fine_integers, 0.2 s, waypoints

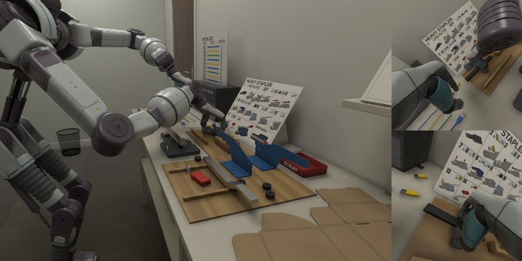R 787 -16 5, 0 0 -100, 100 3 0, 13, tips 24 34 133, 26 81 135, 9 55 92. L 669 135 135, 0 0 -100, -99 17 0, 13, tips 22 -35 154, 23 -81 155, 9 -54 93. Camera 534 -1143 385, 14 95 -30, 99 -14 0
78700,-1609,535,21897,22490,12,1319,2433,3444,13311,2578,8148,13493,889,5458,9250,66917,13481,13483,-20199,23994,27,1263,2183,-3457,15360,2313,-8117,15522,885,-5402,9299

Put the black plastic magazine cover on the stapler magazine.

78698,-1611,435,21898,22495,-5,996,2427,3563,13305,2678,7648,13493,890,5461,9259,66921,13480,13494,-20197,23992,24,1310,2194,-3437,15364,2299,-8165,15520,883,-5407,9315
